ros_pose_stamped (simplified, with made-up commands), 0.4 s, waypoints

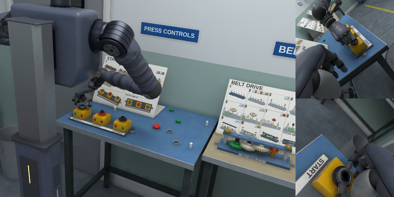R 336 96 60, 0 0 -100, -13 99 0, 16, tips 16 25 107, 17 67 108, 7 45 63, -10 42 56, -22 42 51. L 398 359 171, -5 -26 -97, 16 95 -26, 19, tips 15 -23 125, 15 -70 125, 6 -43 74, -10 -41 66, -22 -39 59. Camera -843 -676 700, 88 30 -38, 36 -93 8
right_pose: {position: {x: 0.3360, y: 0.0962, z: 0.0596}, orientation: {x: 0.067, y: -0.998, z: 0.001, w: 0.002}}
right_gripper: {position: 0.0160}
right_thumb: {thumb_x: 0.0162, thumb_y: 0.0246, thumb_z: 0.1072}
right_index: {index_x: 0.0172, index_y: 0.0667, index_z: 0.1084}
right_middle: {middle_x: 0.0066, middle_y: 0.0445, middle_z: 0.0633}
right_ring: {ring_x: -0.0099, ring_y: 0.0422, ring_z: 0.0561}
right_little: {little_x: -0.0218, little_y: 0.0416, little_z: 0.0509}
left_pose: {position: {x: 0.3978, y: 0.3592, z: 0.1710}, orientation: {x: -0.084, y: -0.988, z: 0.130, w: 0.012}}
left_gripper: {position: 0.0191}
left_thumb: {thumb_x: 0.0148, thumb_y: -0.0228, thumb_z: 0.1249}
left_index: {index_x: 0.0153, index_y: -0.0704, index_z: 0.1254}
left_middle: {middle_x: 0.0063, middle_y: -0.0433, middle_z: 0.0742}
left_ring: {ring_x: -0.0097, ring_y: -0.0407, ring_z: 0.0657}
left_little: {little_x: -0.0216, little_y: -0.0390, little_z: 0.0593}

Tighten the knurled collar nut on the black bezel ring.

right_pose: {position: {x: 0.3367, y: 0.0969, z: 0.0585}, orientation: {x: -0.063, y: -0.998, z: -0.001, w: 0.001}}
right_gripper: {position: 0.0005}
right_thumb: {thumb_x: 0.0181, thumb_y: 0.0374, thumb_z: 0.1023}
right_index: {index_x: 0.0202, index_y: 0.0529, index_z: 0.1016}
right_middle: {middle_x: 0.0066, middle_y: 0.0446, middle_z: 0.0633}
right_ring: {ring_x: -0.0101, ring_y: 0.0420, ring_z: 0.0560}
right_little: {little_x: -0.0213, little_y: 0.0412, little_z: 0.0513}
left_pose: {position: {x: 0.3980, y: 0.3595, z: 0.1707}, orientation: {x: -0.084, y: -0.988, z: 0.130, w: 0.012}}
left_gripper: {position: 0.0192}
left_thumb: {thumb_x: 0.0149, thumb_y: -0.0229, thumb_z: 0.1250}
left_index: {index_x: 0.0152, index_y: -0.0698, index_z: 0.1254}
left_middle: {middle_x: 0.0062, middle_y: -0.0434, middle_z: 0.0744}
left_ring: {ring_x: -0.0097, ring_y: -0.0405, ring_z: 0.0651}
left_little: {little_x: -0.0213, little_y: -0.0392, little_z: 0.0586}
